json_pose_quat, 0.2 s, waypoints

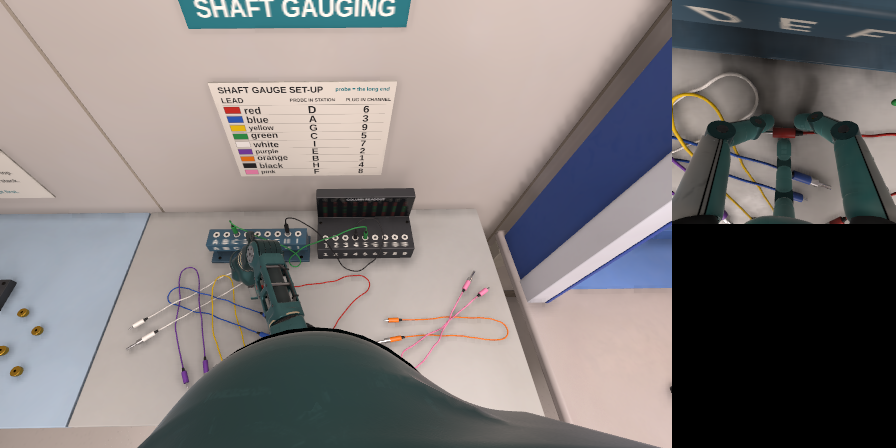R 505 135 876, 0 0 -100, -57 -82 0, 29, tips 0 -22 152, 20 11 152, -20 12 153. Base. Camera 100 -14 1728, 55 -11 -83, -20 -98 0
{"arm": {"position": [0.505, 0.135, 0.876], "rotation": [0.002, -0.954, 0.298, 0.000], "gripper": 0.029, "thumb": [0.000, -0.022, 0.152], "index": [0.020, 0.011, 0.152], "middle": [-0.020, 0.012, 0.153]}, "base": [0.000, 0.000, 0.000]}

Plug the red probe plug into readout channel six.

{"arm": {"position": [0.505, 0.135, 0.881], "rotation": [0.004, -0.954, 0.298, 0.001], "thumb": [0.000, -0.022, 0.153], "index": [0.020, 0.012, 0.152], "middle": [-0.020, 0.012, 0.152]}}
